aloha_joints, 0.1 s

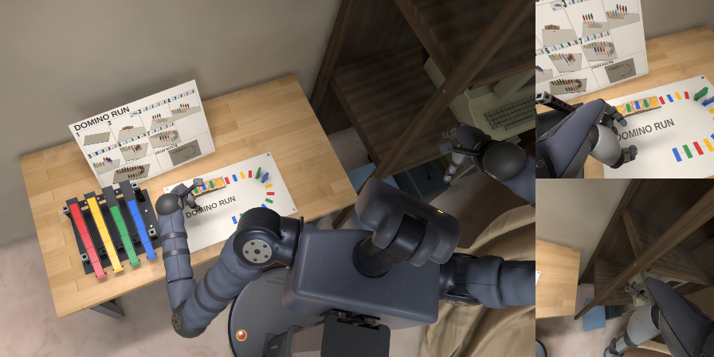R joints 4 136 43 133 119 -66 66, 350 -175 586, 0 0 -100, 100 0 0, 96, tips 15 -12 123, 21 106 124, 4 106 125, -13 107 122, -28 104 102. L joints -39 20 41 117 51 -70 26, 260 444 108, 2 -50 -87, -72 -61 33, 23, tips 15 -20 124, 15 -74 125, 6 -43 74, -10 -40 66, -21 -39 59. Torso joints 814. Base. Camera -186 245 1470, 39 -1 -92, 19 -98 9
[-0.676, 0.353, 0.721, 2.034, 0.890, -1.222, 0.455, 0.24, 0.015, -0.020, 0.124, 0.015, -0.074, 0.125, 0.006, -0.043, 0.074, -0.010, -0.040, 0.066, -0.021, -0.039, 0.059, 0.072, 2.375, 0.745, 2.318, 2.078, -1.145, 1.146, 1.00, 0.015, -0.012, 0.123, 0.021, 0.106, 0.124, 0.004, 0.106, 0.125, -0.013, 0.107, 0.122, -0.028, 0.104, 0.102, 0.814, 0.000, 0.000, 0.000]

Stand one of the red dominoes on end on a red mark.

[-0.750, 0.312, 0.811, 2.090, 0.740, -1.302, 0.635, 0.24, 0.015, -0.020, 0.124, 0.015, -0.074, 0.125, 0.006, -0.044, 0.074, -0.010, -0.040, 0.066, -0.022, -0.039, 0.059, 0.071, 2.376, 0.745, 2.318, 2.077, -1.143, 1.147, 1.00, 0.015, -0.012, 0.123, 0.021, 0.106, 0.124, 0.004, 0.106, 0.125, -0.013, 0.107, 0.122, -0.028, 0.104, 0.102, 0.814, 0.000, 0.000, 0.000]
